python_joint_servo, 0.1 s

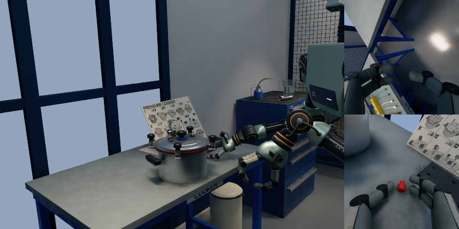R joints -19 29 101 -1 -22 102, 521 -399 20, 88 -10 -47, 6 -95 32, 29, tips 0 -23 145, 12 23 147, -12 23 147. L joints -11 28 141 19 -90 21, 437 282 159, 58 0 -81, -81 0 -58, 25, tips 0 22 130, 12 -20 131, -12 -20 130. Torso joints 783. Base. Camera 598 1138 556, 7 -98 -20, -100 -6 -4
right.servo_j([-0.329, 0.500, 1.764, -0.024, -0.382, 1.774])
right.gripper.move(0.029)
right.move_thumb(0.000, -0.023, 0.145)
right.move_index(0.012, 0.023, 0.147)
right.move_middle(-0.012, 0.023, 0.147)
left.servo_j([-0.200, 0.487, 2.458, 0.327, -1.575, 0.369])
left.gripper.move(0.025)
left.move_thumb(0.000, 0.022, 0.130)
left.move_index(0.012, -0.020, 0.131)
left.move_middle(-0.012, -0.020, 0.130)
torso.move(0.783)
base.move(0.000, 0.000, 0.000)

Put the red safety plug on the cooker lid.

right.servo_j([-0.326, 0.499, 1.756, -0.022, -0.379, 1.769])
right.gripper.move(0.027)
right.move_thumb(0.000, -0.021, 0.146)
right.move_index(0.012, 0.021, 0.147)
right.move_middle(-0.012, 0.020, 0.147)
left.servo_j([-0.199, 0.483, 2.457, 0.325, -1.577, 0.366])
left.move_index(0.012, -0.021, 0.130)
